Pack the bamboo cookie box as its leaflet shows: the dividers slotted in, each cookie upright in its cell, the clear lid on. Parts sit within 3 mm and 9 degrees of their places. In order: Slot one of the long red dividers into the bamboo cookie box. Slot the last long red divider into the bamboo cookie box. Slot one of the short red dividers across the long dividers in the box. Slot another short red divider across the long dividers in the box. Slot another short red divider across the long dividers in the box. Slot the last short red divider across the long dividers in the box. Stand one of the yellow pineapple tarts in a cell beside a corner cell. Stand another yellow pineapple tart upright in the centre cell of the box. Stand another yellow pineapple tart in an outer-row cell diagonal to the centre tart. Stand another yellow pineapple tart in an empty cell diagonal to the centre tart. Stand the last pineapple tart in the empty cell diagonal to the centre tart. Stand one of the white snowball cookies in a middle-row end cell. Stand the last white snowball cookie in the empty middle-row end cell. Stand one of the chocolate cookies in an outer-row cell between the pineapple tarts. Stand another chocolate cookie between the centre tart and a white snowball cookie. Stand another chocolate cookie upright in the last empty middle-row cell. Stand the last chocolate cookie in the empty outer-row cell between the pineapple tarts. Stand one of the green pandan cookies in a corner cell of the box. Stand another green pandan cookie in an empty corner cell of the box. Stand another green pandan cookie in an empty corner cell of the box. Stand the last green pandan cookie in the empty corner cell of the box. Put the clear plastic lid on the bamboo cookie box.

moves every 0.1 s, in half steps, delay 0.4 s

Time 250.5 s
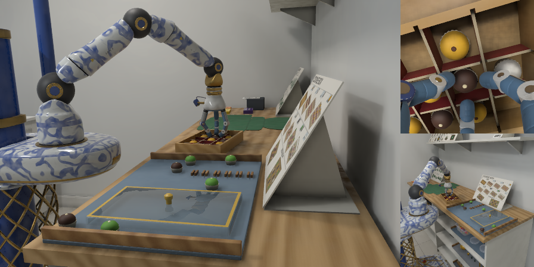C511 R515566589502600500593498538028t500478647i519511647m481511647e452465552

Rt500505498i494497497m507496497
Rt500501500i498499500m501500500
hold
R499500499
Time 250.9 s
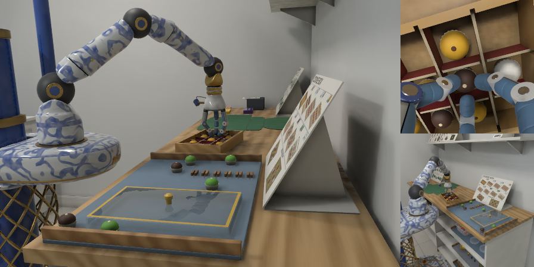C511 R515566589502600500593498538017t500484647i515509646m486508647e452465552

hold
R499500499
R499498499
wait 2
R500500500499500501500
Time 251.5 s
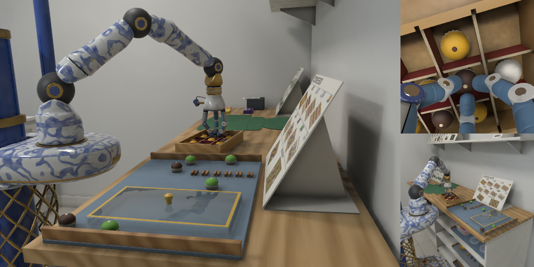C511 R515566588502600500593498538015t500485647i513508646m487508647e452464552

hold
hold
hold
R499500499
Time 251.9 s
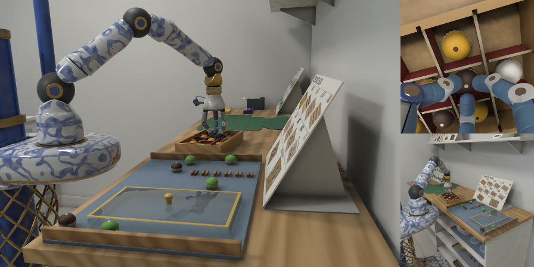C511 R515566588502600500593498538015t500485647i513508646m487508647e452464552

R497500497
hold
R501502499
hold
R500504500
hold
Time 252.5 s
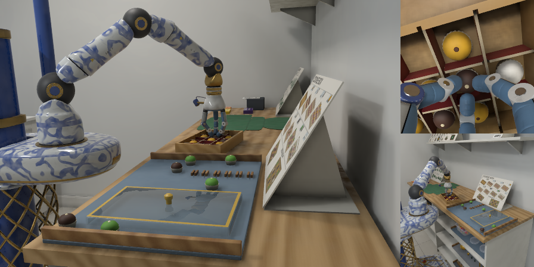C511 R514566588501600500593499538015t500485647i513508646m487508647e451464552

hold
R500500500
hold
hold
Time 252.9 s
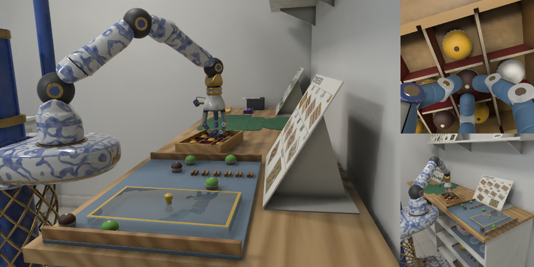C511 R515566588502600500593499538015t500485647i513508646m487508647e452465552

Ri501500500
hold
Rm500500499
hold
hold
R503500500
hold
R504500501m500500501
R504500501
R503500500
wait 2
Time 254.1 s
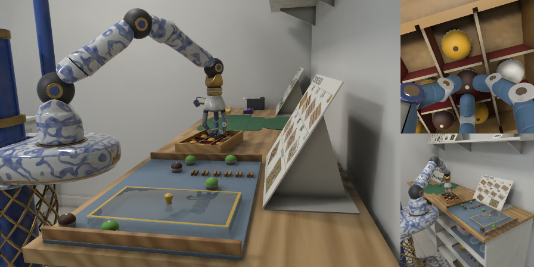C511 R515566588501600500593499538015t500484647i514508646m487508646e452465552

R500496500i499500500
R500490500
R500484500
R500480500
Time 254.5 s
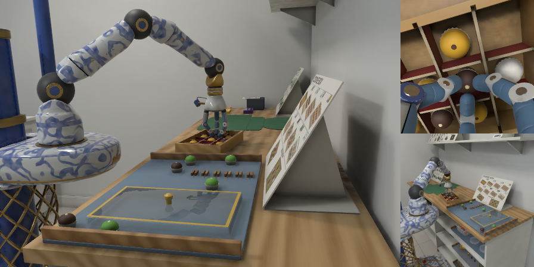C511 R515566588501600500593499538015t500484647i514508646m487508647e452465552

R500478500
R500478500
R500484500
R500490500
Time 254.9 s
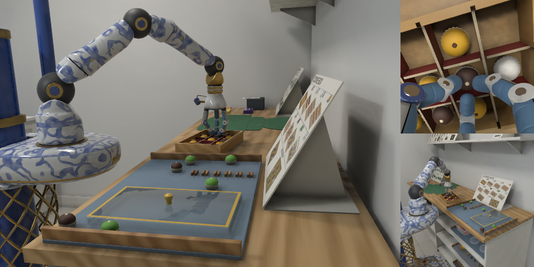C511 R515564588502600500593499538015t500485647i513508646m487508647e451464551

R500494500
hold
hold
hold
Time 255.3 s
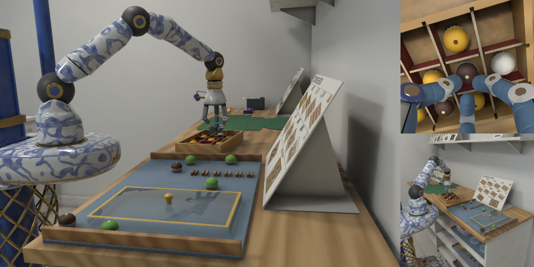C511 R516560588502600500593499538015t500485647i513508646m487508647e450463551

R495494493t500494500i505503500m495503500
R492486485t500489500i510506500m490505500
R490476472t500487500i512507500m488506500
R488470460500498500500
R483470444
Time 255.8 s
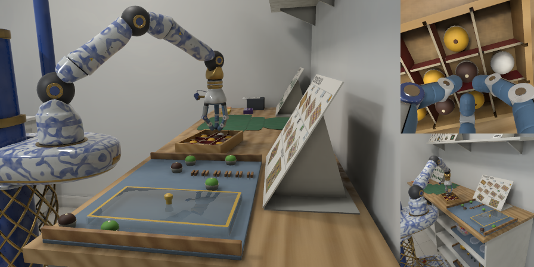C511 R515560588501600500593499538016t500483647i514508646m486508647e450462551

R478476429500496500500
R475486421500494500500
R473492416499494501500
R472496415499492501500
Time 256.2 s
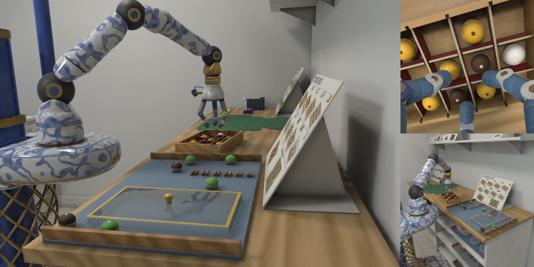C511 R513554580502600500592498539042t500471647i525515646m475514647e446456546

R472498415499492501500
R470500414499492501500
R469502415500492500500
R470500414500492500500
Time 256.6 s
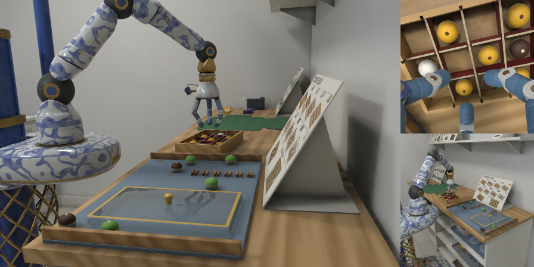C511 R507552563502600500590498543043t500470647i526515646m474514647e440449537

R471498412499492501500
R473498414499494501500
R473500414499494501500
R471500412499492501500
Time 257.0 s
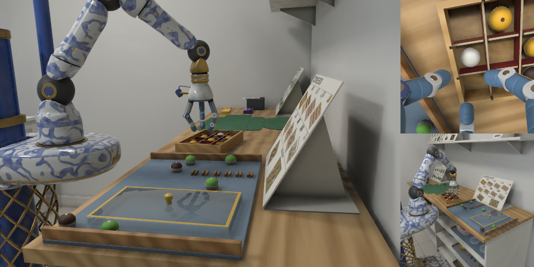C511 R500552545503600500588497548043t500470647i526515646m474514647e433444529

R473500411499492501500
R473498411500492500500
R470498411500492500500
R470498411499492501500
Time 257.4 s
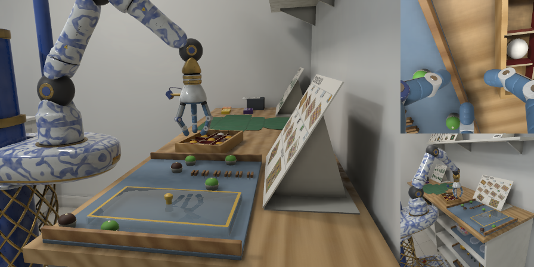C511 R494552526502600500585498553043t500470647i526515646m474514647e428441523

R473504414499494501500
R476518422499494501500
R478532435
R485542457499498499500
